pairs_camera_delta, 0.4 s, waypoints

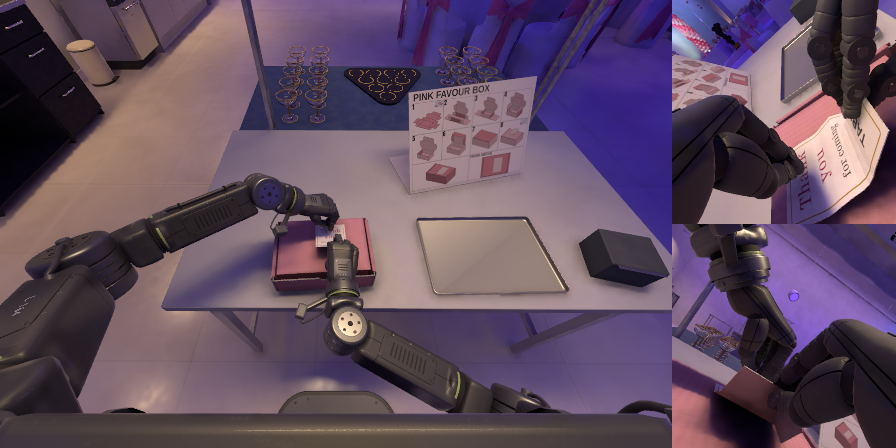R -10 52 606, -13 -22 97, 10 -97 -20, 0, tips 12 36 103, 18 43 106, 4 44 105, -10 35 100, -23 40 91. L -17 6 668, 20 54 81, -94 33 1, 0, tips 12 -41 102, 18 -40 105, 4 -41 105, -10 -42 102, -23 -44 92. Base. Head 0 53. Camera 1416, 0 -60 -80

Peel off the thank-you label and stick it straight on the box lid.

R: position x=+0 y=+0 z=+0 thumb thumb_x=+8 thumb_y=+26 thumb_z=-14 index index_x=-2 index_y=-18 index_z=-8 middle middle_x=+0 middle_y=-13 middle_z=-8 ring ring_x=+0 ring_y=+0 ring_z=+0 little little_x=+0 little_y=+0 little_z=+0 | L: position x=+4 y=+9 z=+11 rotation rx=+0.2 ry=+0.0 rz=-0.1 thumb thumb_x=+6 thumb_y=-23 thumb_z=-15 index index_x=-2 index_y=+16 index_z=-9 middle middle_x=+0 middle_y=+8 middle_z=-5 ring ring_x=+0 ring_y=-1 ring_z=+0 little little_x=+0 little_y=+0 little_z=+0 | base forward=+0 left=+0 turn_left=+0.0
